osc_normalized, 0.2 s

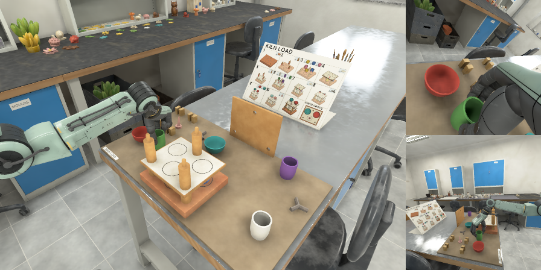R 575 90 75, 1 0 -100, 76 65 1, 44, tips 20 22 148, 31 85 150, 8 85 150, -13 48 79. Base. Camera 215 -606 645, 51 61 -60, 77 -64 0

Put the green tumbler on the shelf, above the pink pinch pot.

[-0.001, -0.061, 0.177, 0.000, 0.000, 0.000, 0.51, 0.001, 0.011, 0.000, -0.001, -0.009, 0.000, 0.000, -0.006, 0.000, 0.000, 0.000, -0.008, 0.000, 0.000, 0.000]
